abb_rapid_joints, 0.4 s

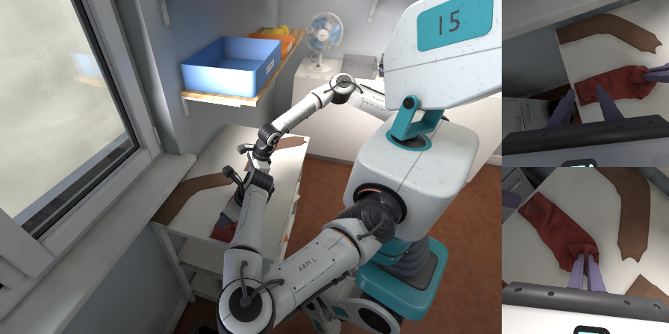R joints 106 -8 -116 74 -73 51 22, 493 156 829, 19 28 -94, 83 -56 0, 8. L joints 117 81 -116 138 -114 78 72, 420 333 881, 48 10 -87, 21 -98 0, 50. Torso joints 271. Base. Camera 6 631 1545, 52 -54 -66, -73 -68 -2
T_ROB_R: MoveAbsJ [106.0,-7.6,-115.5,74.0,-73.3,50.7,21.5], vmax, fine, tool0;
T_ROB_R: g_MoveTo 8.3;
T_ROB_L: MoveAbsJ [117.0,80.9,-115.7,138.3,-114.5,77.6,72.2], vmax, fine, tool0;
T_ROB_L: g_MoveTo 50.3;
Set_torso [270.5];
Set_base [0.0,0.0,0.0];

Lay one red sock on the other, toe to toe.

T_ROB_R: MoveAbsJ [104.9,-8.1,-116.4,73.6,-74.1,49.7,22.0], vmax, fine, tool0;
T_ROB_R: g_MoveTo 7.7;
T_ROB_L: MoveAbsJ [117.0,81.0,-115.7,138.3,-114.5,77.5,72.1], vmax, fine, tool0;
